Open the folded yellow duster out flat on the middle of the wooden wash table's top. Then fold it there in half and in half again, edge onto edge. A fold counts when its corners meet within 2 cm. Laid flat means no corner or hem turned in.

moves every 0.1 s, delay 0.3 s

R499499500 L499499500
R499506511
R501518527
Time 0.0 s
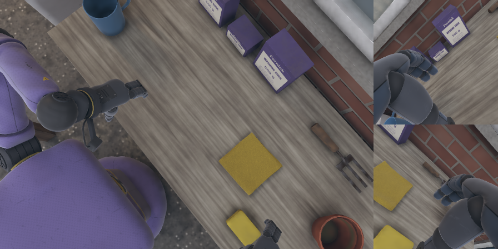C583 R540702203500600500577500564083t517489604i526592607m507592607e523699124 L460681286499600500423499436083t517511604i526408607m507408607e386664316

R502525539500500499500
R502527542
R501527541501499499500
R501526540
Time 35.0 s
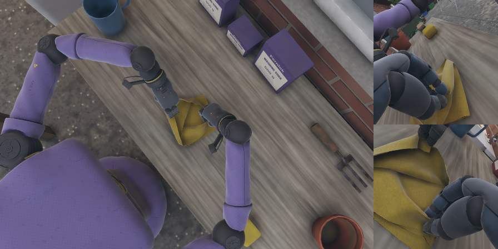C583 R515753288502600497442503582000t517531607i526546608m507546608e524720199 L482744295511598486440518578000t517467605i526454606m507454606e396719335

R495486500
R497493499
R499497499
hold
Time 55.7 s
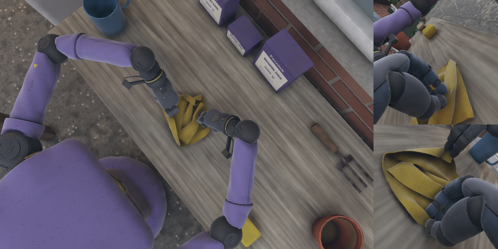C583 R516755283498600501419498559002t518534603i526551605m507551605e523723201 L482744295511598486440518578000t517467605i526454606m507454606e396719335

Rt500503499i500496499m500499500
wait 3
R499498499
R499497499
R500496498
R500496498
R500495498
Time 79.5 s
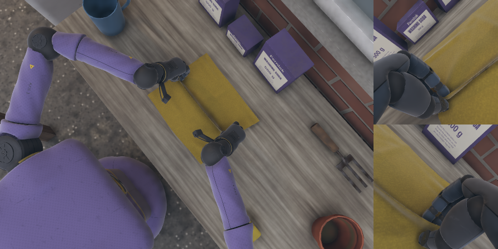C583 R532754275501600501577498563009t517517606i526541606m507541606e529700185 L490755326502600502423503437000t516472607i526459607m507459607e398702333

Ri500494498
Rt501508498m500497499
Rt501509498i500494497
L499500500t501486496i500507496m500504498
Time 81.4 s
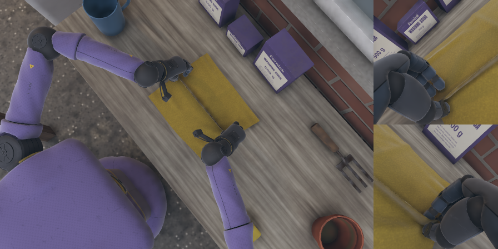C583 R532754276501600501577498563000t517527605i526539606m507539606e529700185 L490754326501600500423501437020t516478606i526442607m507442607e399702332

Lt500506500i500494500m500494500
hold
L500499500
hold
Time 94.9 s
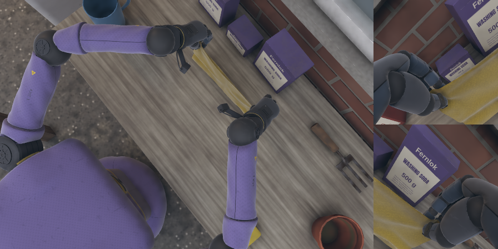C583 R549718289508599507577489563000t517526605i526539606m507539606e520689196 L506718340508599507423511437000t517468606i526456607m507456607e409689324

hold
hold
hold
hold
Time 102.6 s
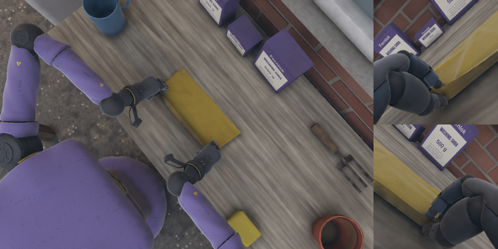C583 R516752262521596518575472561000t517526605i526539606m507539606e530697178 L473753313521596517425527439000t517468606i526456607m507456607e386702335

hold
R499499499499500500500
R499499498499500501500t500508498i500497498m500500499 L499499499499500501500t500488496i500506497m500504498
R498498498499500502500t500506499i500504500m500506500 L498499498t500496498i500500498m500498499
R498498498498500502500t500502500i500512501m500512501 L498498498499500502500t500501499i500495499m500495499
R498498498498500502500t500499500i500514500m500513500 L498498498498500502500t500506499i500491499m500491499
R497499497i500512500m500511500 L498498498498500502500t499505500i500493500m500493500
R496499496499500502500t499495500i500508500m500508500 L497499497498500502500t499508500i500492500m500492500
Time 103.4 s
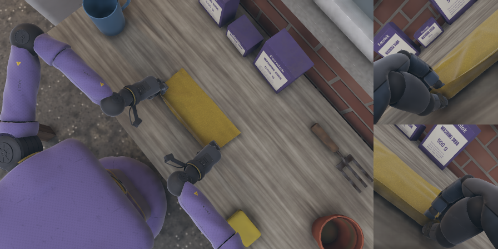C583 R516752262519597516575475561000t517528605i526542606m507542606e530697178 L473753312520597516425526439000t517467606i526454607m507454607e386702335

R496499496498500502500t500495500i500506500m500506500 L497499497499500502500t500506500
R496498497498500502500t500495500i500505500m500505500 L497499497499500502500t500506500i500495500m500495500
R496498497498500502500t500494500i500505500m500505500 L496499496498500502500t500505500i500495500m500495500
R496499496498500502500i500504500m500504500 L496498496498500502500t500505500i500495500m500495500
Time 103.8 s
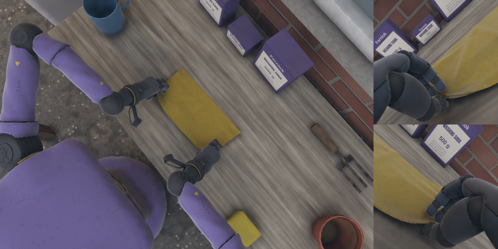C583 R515753261516598514576479562014t517526605i526555606m507555606e530697177 L472753312517598513424521438013t517474606i526445606m507445606e386701335

R495499496498500502500t500494500i500505500m500505500 L496498497498500502500t500505500i500495500m500495500
R495499496498500502500 L496498497498500502500t500505500i500496500m500496500
R496499496498500502500t500495500i500505500m500505500 L496498497498500502500t500505500i500495500m500495500
R496498496499500502500i500503500m500503500 L497498497499500502500t500504500
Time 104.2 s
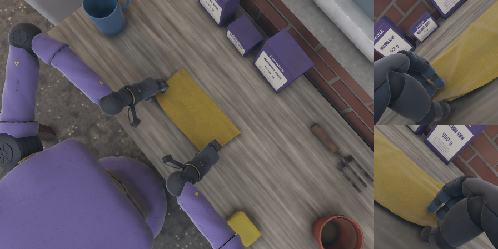C583 R513752260514598511576483562026t517520605i526561606m507561606e530696177 L471753310514598511424517438025t517479605i526439606m507439606e385701335

R496498496499500503500t500496500i500504500m500504500 L497498497499500503500t500505500i500496500m500496500
R497499497498500503500 L497498497498500503500i500497500m500497500
R497499498498500502500t500496500i500503500m500503500 L497498497498500502500t500504500i500496500m500496500
R498496497498499502500 L497497498498501502500
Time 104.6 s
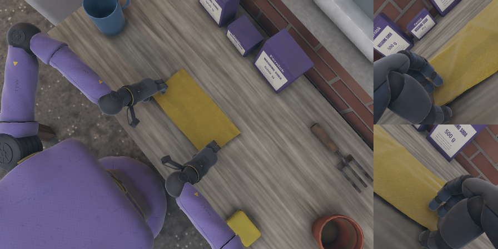C583 R511752258510599508577487563035t517515605i526566606m507566606e530696177 L469753309510599508423513437035t516485605i526434606m507434606e385700335

R499493496498498502500t500497500i500503500m500503500 L497493499498502502500t500503500i500497500m500497500e497495499
R501487495498496502500 L496487502498504502500e491492499
R503482493498494502500t500498500i500502500m500502500e501492484 L494482505499506502500t501502500i500498500m500498500
R505481492499492502500e501491479 L494481508499508502500
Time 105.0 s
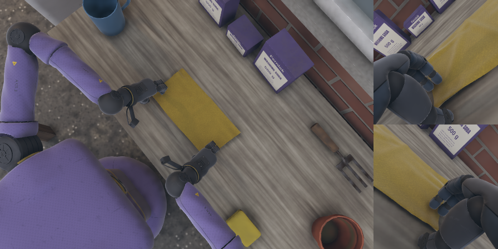C583 R510752257507600505577492564042t516511605i526569606m507569606e530695176 L468752309507600505422508438043t516489605i526430606m507430606e384699335

R507482491499489501500t500498500i500502500m500502500e502496477 L495482510499511502500t500502500
R509484490498486501500 L497484514499514502500
R510485489498484501500 L499485518499516501500i500499500m500499500
R510486489499483501500 L500485521500517501500t500501500
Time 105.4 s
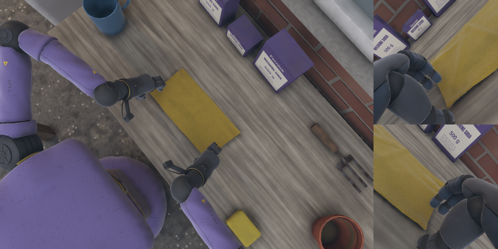C583 R512745254503600503570495572046t516509605i526571606m507571606e530692167 L466746311504600502416505446047t517490606i526428606m507428606e377696335

R510487489500482501500t500499500 L500486521500518501500
R510488489500482501500 L501488521500519501500
R509490490499482500500 L502490520500519500500
R509491492500482500500 L503492518501518500500
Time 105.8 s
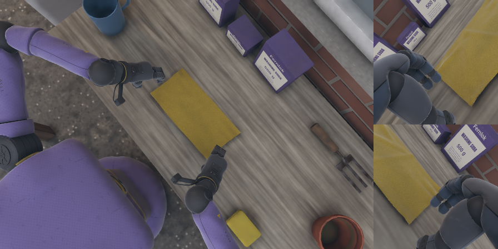C583 R517738249501600502547498588049t516508605i526572606m507572606e531694156 L466739321502600500404502471049t517492606i526428606m507428606e370698335

R507493492500482500500 L505493516501517500500
R507494492500482500500e500504491 L506494515501517500500
R507495493500482500500 L506494515500518500500
R506495494500483500500 L506495515500518500500
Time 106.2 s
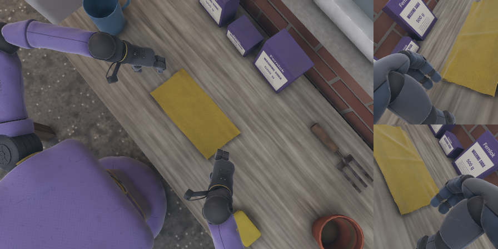C583 R521735246500600502525498597049t516508605i526572606m507572606e531697148 L467736328502600500400502495049t517492606i526428606m507428606e370700335

R505496494500483500500 L508496514501517500500
R505496495500483500500 L509497513501517500500
R504498496500484500500 L508497512500516500500e523500499
R502499497500490500500 L505498507500510500500e517499499
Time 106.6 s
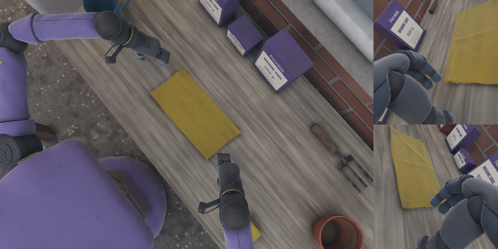C583 R524733244500600502499498600049t516508605i526572606m507572606e531700146 L470734335502600499402502521049t517492606i526428606m507428606e376702336

hold
hold
hold
R489500513500492499500i500501500m500501500 L513500490500507500500t500501500i500499500m500499500
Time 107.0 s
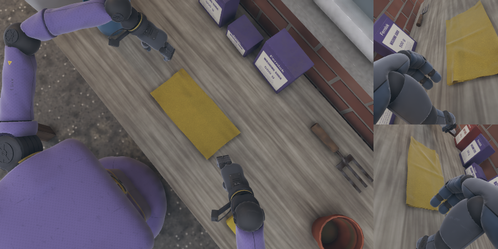C583 R525733242499600502481498598049t516508605i526572606m507572606e532702146 L474734339502600499408502539049t517492606i526428606m507428606e382703336

R480502526500485500500t500499500 L528502480500515500500
R476505533500483500500e503499542 L535505475501518500500
R475505533500484500500 L534505474501517500500
R474504532500485500500 L532505472500514500500
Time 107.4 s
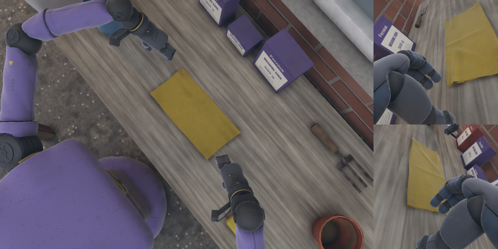C583 R522733246500600502473498596050t516508605i526573606m507573606e533702153 L478734336502600499411502545050t517492606i526427606m507427606e390703335

R474506532501487500500 L530506472500512500500e542503485
R473508533501489500500 L530507471500511500500e539502482
R473509533500491500500 L529509470501510500500
R473510532500492500500 L527511470501508500500
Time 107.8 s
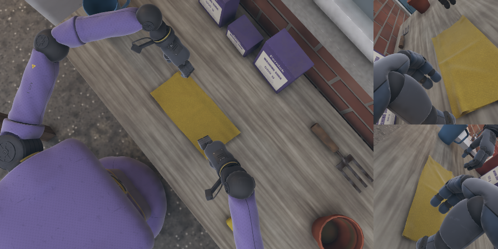C583 R512736261499600501451499587051t516507605i526573606m507573606e532702171 L493737325501600499424502565051t517493606i526427606m507427606e407704330

R474511531500493500500e488506538 L525511471500507500500
R478512525501495500500 L520512475500505500500
R484512519 L515512481
R488512513 L511512486
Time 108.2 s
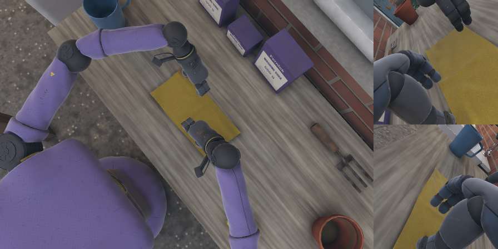C583 R501741276499600501440498580051t516507605i526573606m507573606e528704188 L505741313500600499434501575051t517493606i526427606m507427606e422707321

R490513510500500500500 L508512488
R493513506 L505512492
R495511504 L503511494
R497507501 L500507497
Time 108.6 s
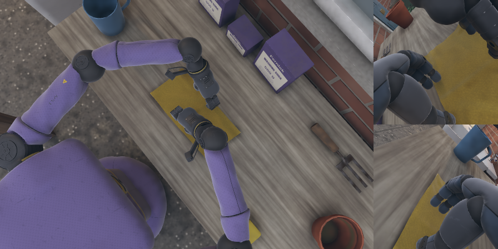C583 R494747284499600501437498578051t516507605i526573606m507573606e526707195 L512747305500600499437501577051t517493606i526427606m507427606e428710317

L499501498
hold
R500498499
L499499499
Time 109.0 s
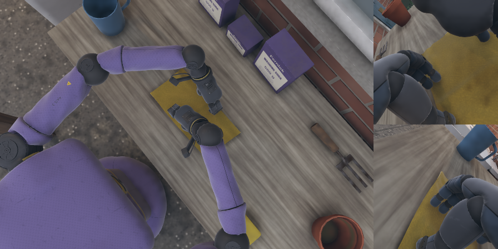C583 R493751286498600501437498578051t516507605i526573606m507573606e525709197 L513752303500600499436501577051t517493606i526427606m507427606e428712317

R499502499 L499502499
R498506499 L499506499e503502497
R498508499 L499508499
R497507499 L499507498
L499504498
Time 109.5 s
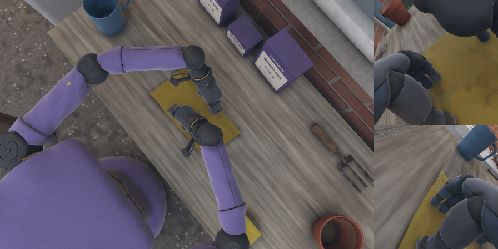C583 R493752286499600501437498578051t516507605i526573606m507573606e525710197 L514753303500600499436501577051t517493606i526427606m507427606e428712317

R499501499
Rt501500500 Lm500499500
hold
Rt501506500i500495500m500495500 Lt500495500i500505500m500505500
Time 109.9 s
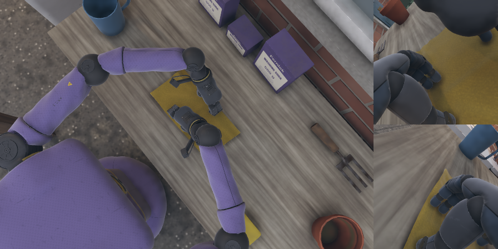C583 R492754286499600501437498578051t516506605i526573606m507573606e525711197 L514755303500600499436501577051t516493606i526427606m507427606e428713317

hold
Ri500495500m500495500 Lt500495500
Rt501505500i500495500m500495500 Lt500495500i500505500m500505500
Rt500505500i500495500m500495500 Li500505500m500505500
Rt500505500i500495500m500495500 Lt500496500
Rt500505500i500495500m500495500 Lt500496500i500505500m500505500
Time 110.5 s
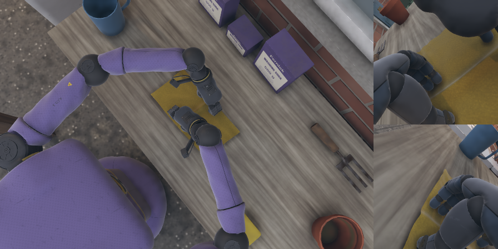C583 R492754286499600501437498578044t516509605i526569606m507569606e525711197 L514755303500600499436501577043t516490606i526431606m507431606e429713317

Ri500495500m500495500 Lt500496500i500505500m500505500
Rt501505500i500495500m500495500 Lt501496500
Rt501499500i500495500m500495500 Lt501501500i500504500m500504500
Ri500495500m500495500 Li500504500m500504500
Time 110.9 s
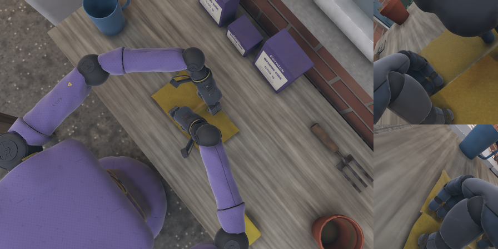C583 R492754286499600501437498578035t516513605i526563606m507563606e525711197 L514755303500600499436501577035t516486606i526436606m507436606e429713317

Ri500495500m500495500 Lt500502500i500504500m500504500
Ri500495500m500495500 Li500504500m500504500
Ri500495500m500495500 Li500504500m500504500
Ri500495500m500495500 Li500504500m500504500
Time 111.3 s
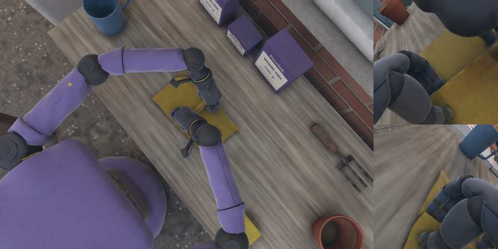C583 R492754286499600502437498578028t516513605i526557606m507557606e525711197 L514755303500600499436501577029t517486605i526441606m507441606e429713317

Ri500495500m500495500 Li500504500m500504500
Ri500495500m500495500 Li500504500m500504500
Ri500495500m500495500 Li500504500m500504500
Ri500495500m500495500 Li500504500m500504500
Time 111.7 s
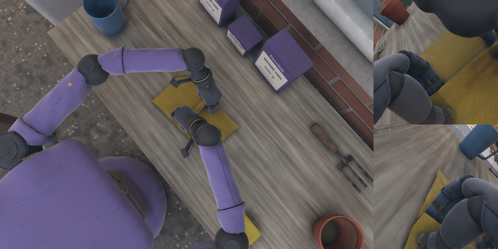C583 R492754286499600502437498578023t516513605i526551606m507551606e525711197 L514755303500600499436501577025t517486606i526446606m507446606e429713317

Ri500495500m500495500 Li500504500m500504500
Ri500495500m500495500 Li500504500m500504500
Rt500504500i500497500m500497500 Li500504500m500504500
Rt501510499i500497498m500499499 Li500504500m500504500
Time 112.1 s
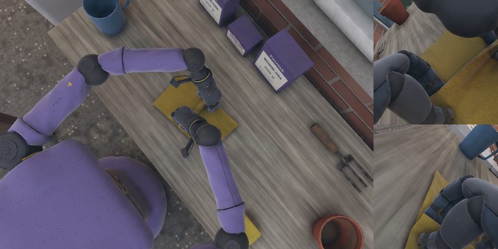C583 R492754286499600502437498578017t516513605i526545606m507545606e525711197 L514755303500600499436501577020t517486606i526450606m507450606e429713317

Rt501516498i500494496m500497498 Li500504500m500504500
Rt502518497i500492495m500496498 Li500504500m500504500
Ri500492497m500496499 Li500504500m500504500
Rt501511498i500493497 Lt500492500i500501500m500499500
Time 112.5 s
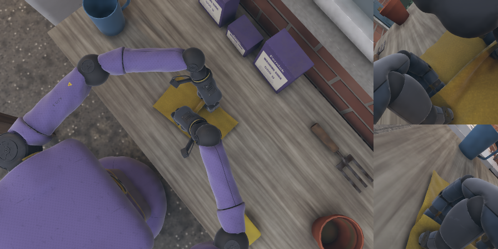C583 R492754286499600502437498578008t516518605i526541606m507541606e525711197 L514755303500600499436501577016t517486606i526455606m507455606e429713317

Rm500496499 Lt500486498i500503498m500501499
Rt502512498i500492497 Lt501481497i500507496m500503498
Rt502512497i500492496 Lt501483496i500509496m500505498
hold
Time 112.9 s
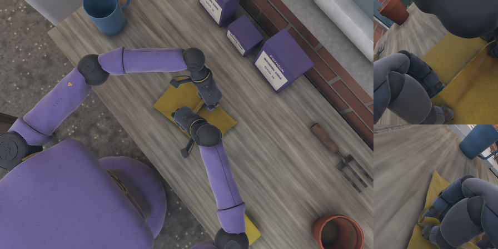C583 R492754286499600502437498578000t516524605i526539605m507539605e525711197 L514755303500600499436501577010t517484606i526458606m507458606e429713317

Rt502513497
Lt501488497i500508496m500504499
hold
Lt501487497
Li500508496
hold
R499500499
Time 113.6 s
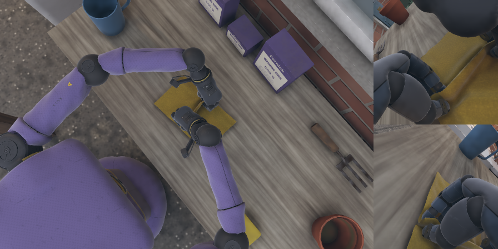C583 R492754286499600502437498578000t516525605i526539606m507539606e525711197 L514755303500600499436501577000t517475605i526461606m507460606e429713317

R499495499 L499495500
R499489499t502512497i500493496e499493502 L499488499499500499500
R499481498 L501481496498500498500t501488497
R500475496500500499500t501511497 L503476494498500498500i500507496
R504471493 L507471490498499498500
R506469490499500499500 L509468486497498497500
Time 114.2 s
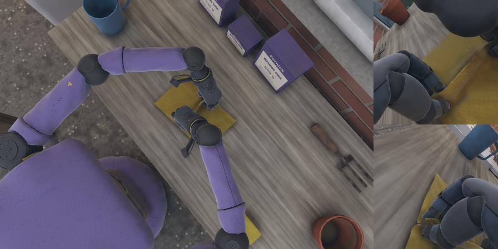C583 R492752286499600501437498578000t516525605i526539606m507539606e525708197 L514752303501600498436502577000t517475605i526461606m507461606e428712317

R508468489m500497499 L511468484496498497500e511487486
R509469488 L512469483496498497500
R510471486 L513472482497498497500
R512473485e502489490 L513474482497498497500
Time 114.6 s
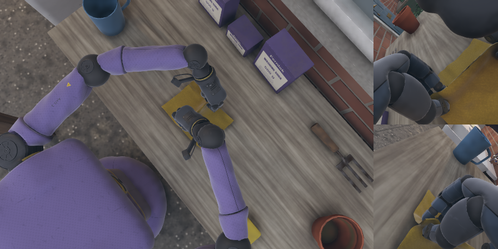C583 R494739283500600501437500578000t516525605i526539606m507539606e525702194 L518740298505600494435508576000t517475605i526460606m507460606e431706313

R514474482 L513474481498497497500
R516475479 L513474480498497497500
R517476477 L515476478497497497500
R517478478 L515479479497497497500
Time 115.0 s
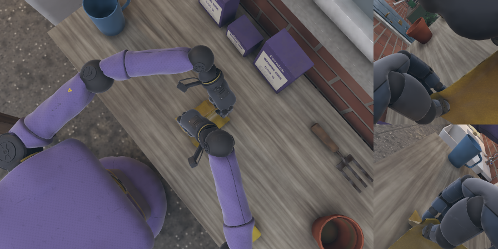C583 R500727277500600501437500578000t516525605i526539606m507539606e527697188 L524728291509599489433514573000t517475605i526460606m507460606e436701306

R510486486 L508487486
R502494495 L501494495500499499500
R499498500499500500500
hold
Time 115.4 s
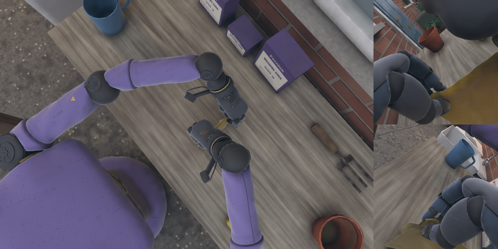C583 R507718268500600501437499578000t516525605i526539606m507539606e529695181 L531719282513598486431519570000t517475605i526460606m507460606e441698298

hold
hold
hold
R498499501 L496500500
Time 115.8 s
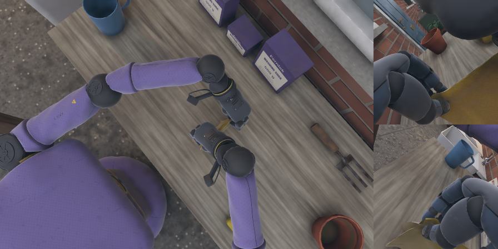C583 R507718267500600500437500578000t516525605i526539606m507539606e528695181 L532718282514598486431520569000t517475605i526460606m507460606e441698298

R498500501
hold
L497499499
hold
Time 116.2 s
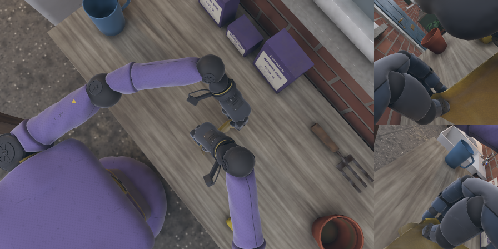C583 R507718267500600500437500578000t516525605i526539606m507539606e528695181 L531718282514598486431520569000t517475605i526460606m507460606e441698299

hold
hold
hold
hold
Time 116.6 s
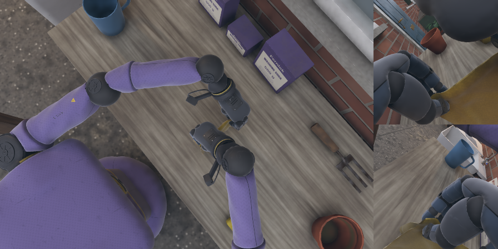C583 R507718268500600500437500578000t516525605i526539606m507539606e528695181 L531718282514598486431520569000t517475605i526460606m507460606e440698299

hold
hold
hold
hold
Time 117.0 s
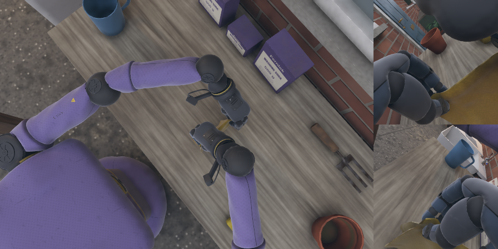C583 R507718268500600500437500578000t516525605i526539606m507539606e528695181 L531718282514598486431520569000t517475605i526460606m507460606e440698299

hold
hold
hold
hold
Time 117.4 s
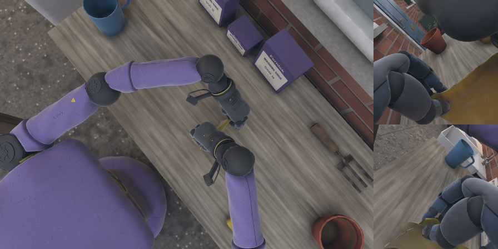C583 R507718268500600500437500578000t516525605i526539606m507539606e528695181 L531718282514598486431520569000t517475605i526460606m507460606e440698299

R496506502 L496507502
R494514505e500505505 L493515505
R489516511499500499500e498505510 L488516511
R484513516e495502518 L484513516500501500500e488507519
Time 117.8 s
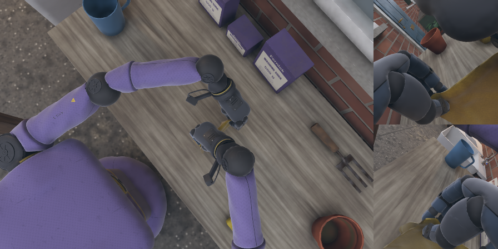C583 R507718268500600500437500578000t516525605i526539606m507539606e528696182 L531719282514598486431520569000t517475605i526460606m507460606e440699300

R481512521499500499500 L480512520500502500500
R480512523499500499500 L479512522500503500500
R478516524499500499500 L478515524500503500500
R478518524499500499500 L478517525500503500500
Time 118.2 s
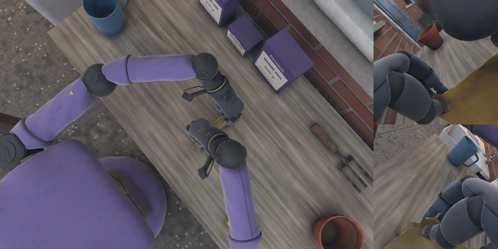C583 R502725273501600499437501578000t516525605i526539606m507539606e527696188 L526726288514598486431519570000t517475605i526460606m507460606e434702310

R478520524499500498500e486506528 L478520524499504500500
R479523523498500498500e484505529 L478523523499504499500
R480525522498500498500 L479525522499503499500
R481525521498500498500 L481525521498502499500e486517512
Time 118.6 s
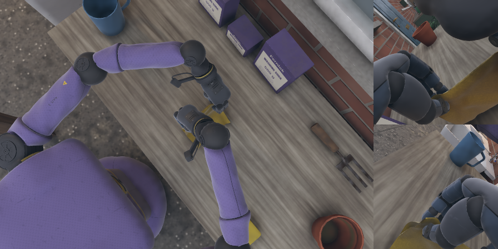C583 R494733284502600497437504577000t516525605i526539606m507539606e522698199 L517733298513598485434520573000t517475605i526460606m507460606e426708318

R483522519498500497500 L483522519498502499500e487514508
R484520517497500497500 L484519517498501498500e488515508
R486516514497500497500 L486516514498500498500e490514506
R489513511498500497500 L489514512498500499500
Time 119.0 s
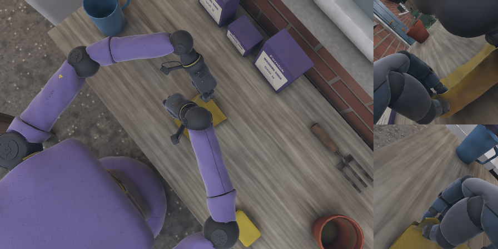C583 R486744294505600493437509577000t516525605i526539606m507539606e515702210 L509745308514597482438523575000t517475605i526460606m507460606e419715325

R492508508499500498500 L491509508498500499500
R493506505499500499500 L493506505499500499500
R496503502e495509507 L497502502
hold
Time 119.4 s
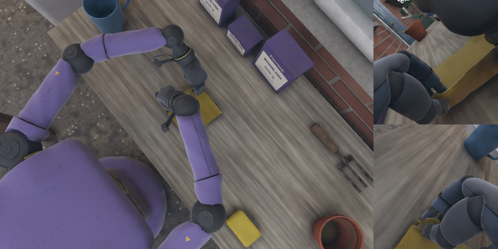C583 R480751301509599489437514577000t516525605i526539606m507539606e508704218 L504752315516596479439527575000t517475605i526460606m507460606e414720328

hold
hold
hold
hold
